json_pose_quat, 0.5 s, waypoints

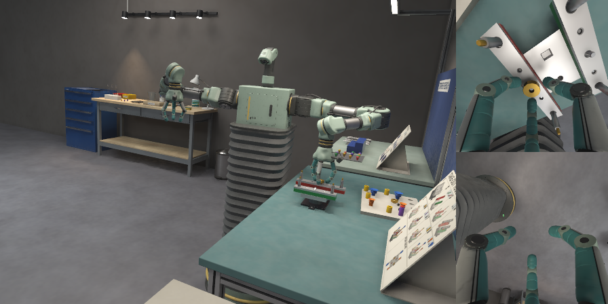R 283 -421 270, 0 0 -100, 1 -100 0, 63, tips 0 -39 147, 34 20 147, -34 20 147. L 352 363 95, 0 0 -100, 99 -17 0, 42, tips 0 29 147, 25 -14 147, -25 -14 147. Base. Camera 1818 453 513, -92 -33 -23, -36 93 7
{"right": {"position": [0.283, -0.421, 0.270], "rotation": [0.000, -1.000, -0.005, 0.001], "gripper": 0.063, "thumb": [0.000, -0.039, 0.147], "index": [0.034, 0.020, 0.147], "middle": [-0.034, 0.020, 0.147]}, "left": {"position": [0.352, 0.363, 0.095], "rotation": [0.001, -0.764, -0.645, 0.000], "gripper": 0.042, "thumb": [0.000, 0.029, 0.147], "index": [0.025, -0.014, 0.147], "middle": [-0.025, -0.014, 0.147]}, "base": [0.000, 0.000, 0.000]}

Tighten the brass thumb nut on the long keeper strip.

{"right": {"gripper": 0.062, "thumb": [0.000, -0.040, 0.147], "middle": [-0.034, 0.019, 0.147]}, "left": {"position": [0.351, 0.363, 0.095], "rotation": [0.001, -0.221, -0.975, 0.001], "thumb": [0.000, 0.028, 0.147], "middle": [-0.024, -0.014, 0.147]}}
